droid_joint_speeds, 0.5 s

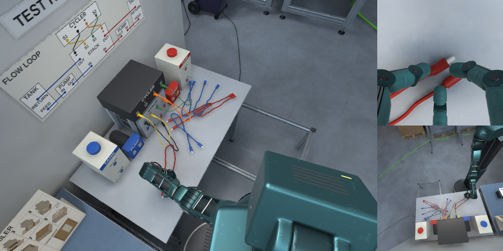R joints -68 30 52 -25 -106 -66, 244 356 864, -21 -3 -98, -60 79 11, 29, tips 0 -23 153, 20 11 153, -20 11 153. Torso joints 817. Base. Camera -9 102 2055, 47 18 -86, 26 -96 -6

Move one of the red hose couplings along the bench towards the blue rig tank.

[-0.01, 0.09, -0.38, 0.03, 0.26, 0.13, 0.81, 0.000, 0.004, 0.000, 0.000, 0.000, 0.000, 0.003, -0.002, 0.000, 0.000, 0.000, 0.000, 0.000]
